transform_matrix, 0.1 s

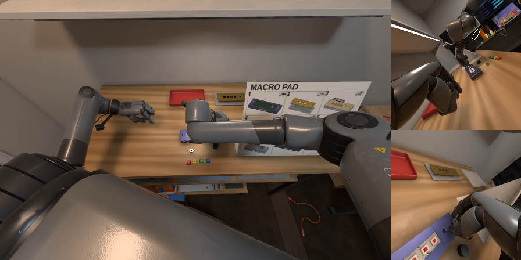R 501 90 41, 0 0 -100, 82 -57 0, 18, tips 16 30 123, 25 64 124, 6 64 124, -13 40 67. L 420 359 65, 25 -47 -85, -40 75 -53, 0, tips 23 -44 81, 23 -47 124, 6 -44 75, -13 -41 67. Head 22 56. Camera 116 27 594, 52 21 -83, 37 -93 0
right matrix: 0.574 0.819 0.001 0.501 0.819 -0.574 0.002 0.090 0.002 -0.001 -1.000 0.041; gripper: 0.018; thumb: 0.016 0.030 0.123; index: 0.025 0.064 0.124; middle: 0.006 0.064 0.124; ring: -0.013 0.040 0.067
left matrix: -0.880 -0.403 0.252 0.420 -0.475 0.746 -0.467 0.359 0.000 -0.530 -0.848 0.065; gripper: 0.000; thumb: 0.023 -0.044 0.081; index: 0.023 -0.047 0.124; middle: 0.006 -0.044 0.075; ring: -0.013 -0.041 0.067
head: 0.382 0.978

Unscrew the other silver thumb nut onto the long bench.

right matrix: 0.581 0.814 0.002 0.500 0.814 -0.581 -0.004 0.090 -0.002 0.003 -1.000 0.041; middle: 0.006 0.063 0.124; ring: -0.013 0.040 0.066
left matrix: -0.880 -0.403 0.252 0.420 -0.475 0.746 -0.466 0.359 0.000 -0.530 -0.848 0.066; index: 0.024 -0.046 0.123
